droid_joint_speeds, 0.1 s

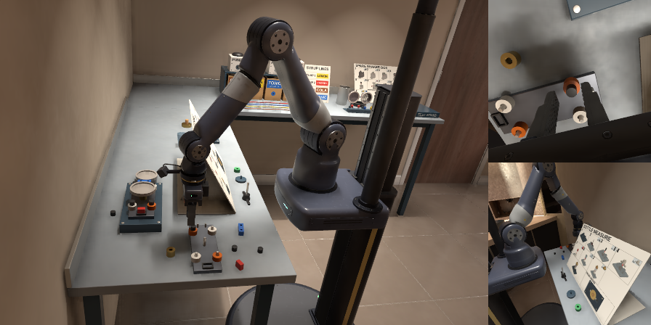R joints -15 46 96 0 39 15, 472 113 70, 0 0 -100, 0 -100 0, 32. Torso joints 593. Base. Camera 554 989 676, -22 -88 -43, -98 19 11

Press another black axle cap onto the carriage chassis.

[0.10, 0.08, -0.45, 0.00, 0.37, -0.09, 0.71, 0.000, 0.000, 0.000, 0.00]
